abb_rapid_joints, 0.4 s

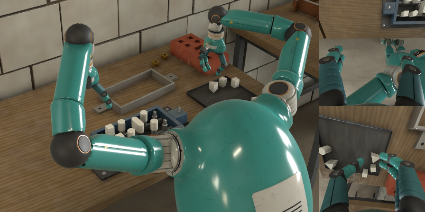R joints 114 84 -77 99 -76 93 -155, 510 -308 972, 0 0 -100, 96 29 0, 35, tips 0 -27 146, 12 25 147, -12 25 147. L joints 79 132 -11 114 -37 115 -54, 244 366 1185, 0 0 -100, 0 -100 0, 126, tips 0 75 145, 12 -74 147, -12 -74 147. Torso joints 401. Base. Camera -869 859 2059, 68 -45 -58, -54 -84 2
T_ROB_R: MoveAbsJ [113.5,83.6,-76.8,99.3,-75.5,92.9,-155.2], vmax, fine, tool0;
T_ROB_R: g_MoveTo 34.9;
T_ROB_R: Set_thumb [0.0,-26.8,145.7];
T_ROB_R: Set_index [11.5,25.1,146.8];
T_ROB_R: Set_middle [-11.5,25.2,146.9];
T_ROB_L: MoveAbsJ [79.2,131.6,-10.6,114.5,-36.8,115.3,-53.5], vmax, fine, tool0;
T_ROB_L: g_MoveTo 126.1;
T_ROB_L: Set_thumb [0.0,75.1,145.4];
T_ROB_L: Set_index [11.5,-74.1,146.5];
T_ROB_L: Set_middle [-11.5,-74.1,146.5];
Set_torso [401.2];
Set_base [0.0,0.0,0.0];

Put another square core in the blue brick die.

T_ROB_R: MoveAbsJ [110.7,86.1,-78.9,90.2,-77.5,90.8,-170.1], vmax, fine, tool0;
T_ROB_R: g_MoveTo 34.6;
T_ROB_R: Set_thumb [0.0,-26.8,146.1];
T_ROB_R: Set_index [11.5,25.7,146.7];
T_ROB_R: Set_middle [-11.5,25.1,146.9];
T_ROB_L: MoveAbsJ [79.2,131.5,-10.7,114.5,-36.9,115.3,-53.6], vmax, fine, tool0;
Set_base [-0.1,-0.2,0.0];
